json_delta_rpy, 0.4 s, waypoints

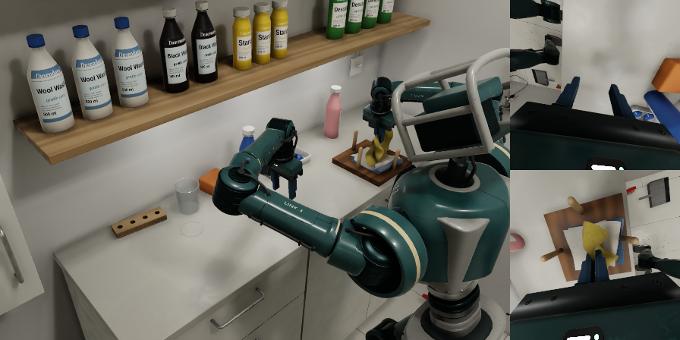R 466 -400 125, 3 -24 -97, -100 -2 -3, 4. L 457 75 134, 1 -12 -99, 100 4 0, 54. Base. Camera -288 839 916, 63 -55 -56, -66 -75 0

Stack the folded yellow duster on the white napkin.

{"right": {"position": {"x": 40.3, "y": 0.9, "z": -32.3}, "rotation": {"roll": -0.8, "pitch": 18.3, "yaw": -0.1}, "grip": 0.00}, "left": {"position": {"x": 0.5, "y": -0.2, "z": -0.5}}, "base": {"forward": 0.0, "left": 0.1, "turn_left": 0.0}}
